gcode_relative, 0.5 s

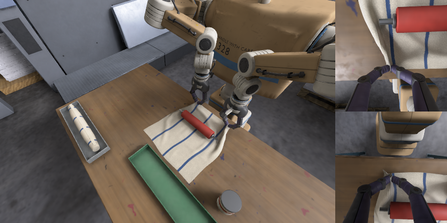R 249 -53 28, 0 0 -100, 0 100 0, 0, tips 0 -8 146, 0 7 146. L 254 130 26, 0 0 -100, 0 -100 0, 0, tips 0 7 144, 0 -9 144. Base. Camera 684 265 596, -38 -51 -77, -75 66 -6

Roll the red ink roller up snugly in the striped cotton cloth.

T1 G91 G1 X12.9 Y0.0 Z25.7 A0.2 B0.5 C0.0 S0.0
T2 G91 G1 X11.8 Y-0.4 Z26.6 A-0.3 B0.2 C0.0 S0.0
T2 M100 (thumb) 0.0 2.1 1.6
T2 M100 (index) 0.0 -2.0 2.1
